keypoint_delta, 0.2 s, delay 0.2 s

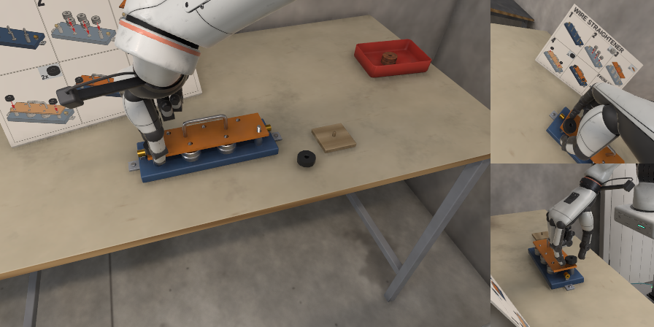R -167 433 471, 1 100 0, -47 0 88, 26, tips 22 33 176, 22 100 178, 9 61 105, -14 57 94, -30 56 85. Camera 507, 0 72 70, 100 0 0

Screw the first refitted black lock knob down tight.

R501499502501500506496499493t500500500i500500500m500500500r500500500l500500500
